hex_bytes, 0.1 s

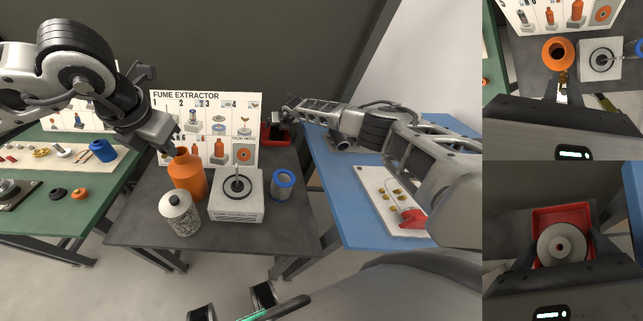R 176 446 648, -3 79 61, 100 0 5, 97. L -169 251 271, 4 94 34, 94 9 -34, 17. Base. Head -17 47. Camera 521, 0 73 69, 100 0 0

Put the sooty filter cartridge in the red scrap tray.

8037FE7F98008008001B4800800800800800800FFF800800800800800
